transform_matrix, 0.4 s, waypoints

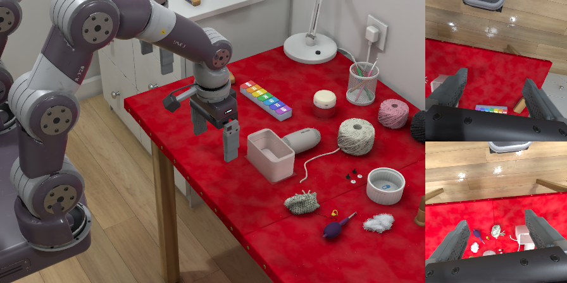R 416 -169 1050, 5 2 -100, -10 100 1, 94. L 464 182 1043, 0 0 -100, 0 100 0, 94. Camera -158 -1131 1958, 39 67 -63, 86 -51 -1
right matrix: -0.994 -0.097 0.049 0.416 -0.096 0.995 0.019 -0.169 -0.051 0.014 -0.999 1.050; gripper: 0.094
left matrix: -1.000 0.000 -0.002 0.464 0.000 1.000 0.000 0.182 0.002 0.000 -1.000 1.043; gripper: 0.094

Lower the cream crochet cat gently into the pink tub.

right matrix: -0.904 -0.373 0.207 0.528 -0.358 0.928 0.109 -0.188 -0.233 0.024 -0.972 0.965
left matrix: -1.000 0.001 -0.001 0.464 0.001 1.000 0.000 0.183 0.001 0.000 -1.000 1.043
